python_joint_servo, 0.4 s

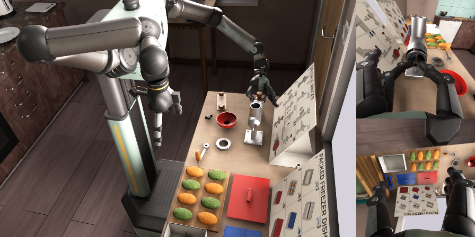R joints 22 130 -3 126 -84 42 29, 310 -453 475, 0 0 -100, 0 100 0, 126, tips 0 -75 145, 23 74 147, 0 74 147, -23 74 147. L joints 47 46 -73 76 -34 48 120, 543 95 147, 3 -97 -23, -100 -3 0, 10, tips 0 16 144, 23 -78 145, 0 -12 146, -23 -87 141. Torso joints 837. Base. Camera 619 -1113 1154, -28 69 -67, 96 27 -11
right.servo_j([0.384, 2.262, -0.060, 2.199, -1.463, 0.739, 0.508])
right.gripper.move(0.126)
right.move_thumb(0.000, -0.075, 0.145)
right.move_index(0.023, 0.074, 0.147)
right.move_middle(0.000, 0.074, 0.147)
right.move_ring(-0.023, 0.074, 0.147)
left.servo_j([0.817, 0.803, -1.278, 1.319, -0.587, 0.833, 2.097])
left.gripper.move(0.010)
left.move_thumb(0.000, 0.016, 0.144)
left.move_index(0.023, -0.078, 0.145)
left.move_middle(0.000, -0.012, 0.146)
left.move_ring(-0.023, -0.087, 0.141)
torso.move(0.837)
base.move(0.000, 0.000, 0.000)

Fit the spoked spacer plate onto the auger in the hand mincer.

left.servo_j([0.813, 0.792, -1.274, 1.316, -0.583, 0.827, 2.099])
left.gripper.move(0.000)
left.move_thumb(0.000, -0.001, 0.136)
left.move_middle(0.000, 0.015, 0.132)
left.move_ring(-0.023, -0.089, 0.140)
